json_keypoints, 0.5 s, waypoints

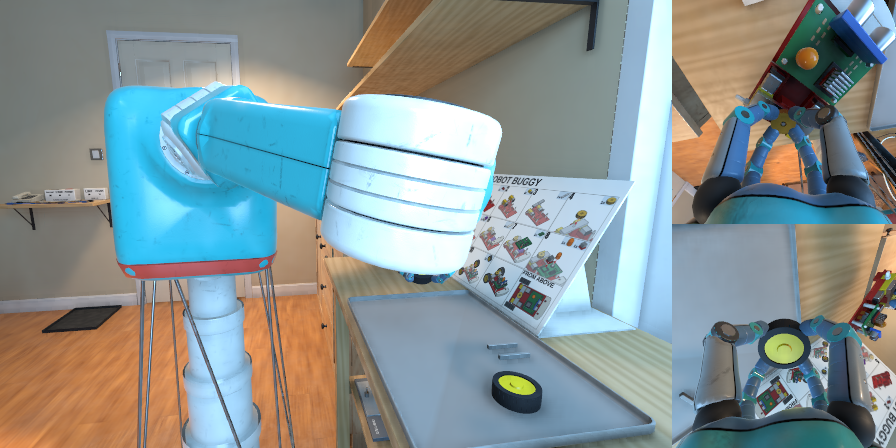R 380 -212 922, 20 57 -80, 85 30 43, 49, tips 0 -31 122, 31 0 122, 0 32 123, -31 0 122. L 464 84 947, 3 -2 -100, 41 -91 3, 18, tips 0 16 122, 17 0 123, 0 -16 122, -15 0 122. Base. Camera 63 -761 1111, 27 95 -17, 96 -27 -1
{"right": {"points": [356.6, -280.3, 1017.3, 350.6, -222.3, 906.8, 409.6, -201.4, 936.3], "thumb": [0.0, -30.8, 122.4], "index": [31.3, 0.0, 122.3], "middle": [0.0, 31.7, 122.6], "ring": [-31.2, 0.0, 122.3]}, "left": {"points": [461.1, 86.5, 1066.5, 472.2, 66.4, 947.1, 456.4, 101.4, 945.9], "thumb": [0.0, 15.7, 122.2], "index": [16.7, 0.0, 122.5], "middle": [0.0, -16.1, 122.0], "ring": [-15.3, 0.0, 122.3]}, "base": [0.0, 0.0, 0.000]}

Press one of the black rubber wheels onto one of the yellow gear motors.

{"right": {"points": [356.4, -263.0, 1006.9, 364.9, -180.1, 916.4, 409.0, -169.7, 946.2], "thumb": [0.0, -4.7, 109.9], "index": [-5.6, 0.0, 101.5], "middle": [0.0, -6.2, 101.7], "ring": [5.5, 0.0, 101.6]}, "left": {"points": [459.7, 79.1, 1078.6, 471.1, 65.8, 959.3, 457.9, 85.4, 958.2], "thumb": [0.0, -11.1, 102.4], "index": [-18.3, -3.0, 94.5], "middle": [-1.0, 17.9, 97.0], "ring": [16.7, -3.0, 98.3]}}
